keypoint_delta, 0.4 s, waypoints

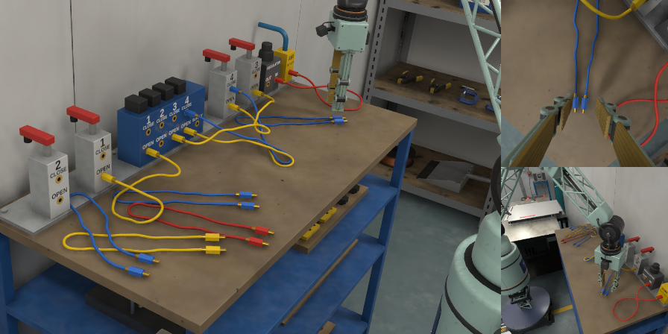R 308 757 1803, 0 100 0, -12 0 99, 50. Base. Camera 823, 4 48 87, 100 -9 0

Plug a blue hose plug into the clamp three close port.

R479527502497499529504499469 B500500500
